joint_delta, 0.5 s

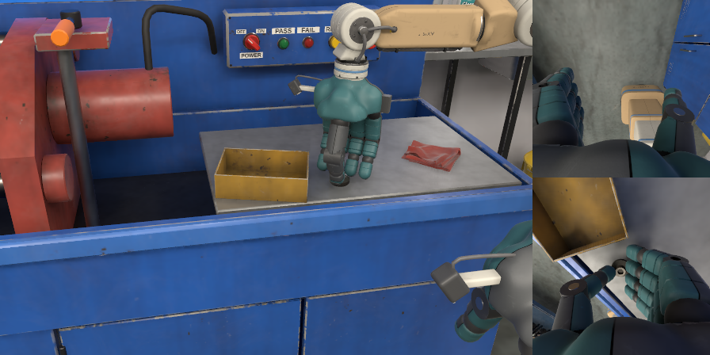R joints 43 21 49 -159 90 -57, 639 -344 35, 3 3 -100, -57 -82 -4, 18, tips 0 -25 181, 43 19 183, 14 19 183, -14 19 183, -43 19 183. L joints 49 12 50 14 -98 96, 658 243 87, 0 0 -100, 0 -100 0, 156, tips 0 97 180, 43 -93 183, 14 -93 183, -14 -93 183, -43 -93 183. Torso joints 600. Camera 968 536 495, -18 -87 -46, -98 20 1

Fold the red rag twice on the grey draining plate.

R501500497500498499494t500499500i500492500m500495500r500495500l500492500 L501500497500501500500
